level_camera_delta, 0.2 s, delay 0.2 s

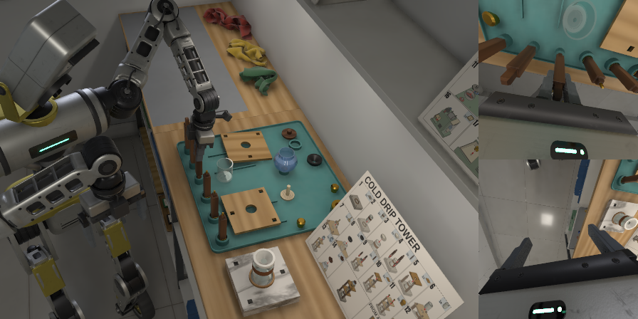R -230 844 658, 0 100 0, 77 0 63, 110. L -90 1075 1135, -13 99 -4, 31 0 -95, 19. Base. Camera 1205, 3 69 72, 100 -4 0

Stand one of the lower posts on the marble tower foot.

R500500500 L500456500500500500482 B500500500
